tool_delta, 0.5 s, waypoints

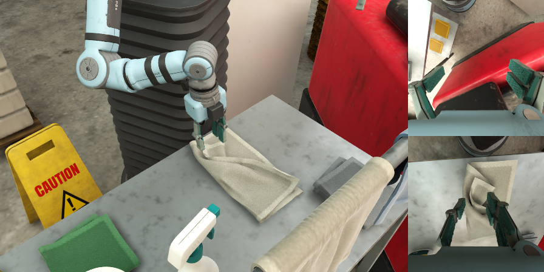R 8 627 634, 8 100 5, 81 -10 58, 45. L 450 451 1013, 0 100 0, 42 0 91, 120. Camera 714, -1 70 71, 100 1 0

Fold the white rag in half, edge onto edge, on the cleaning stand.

R495494534510504442483 L500500500
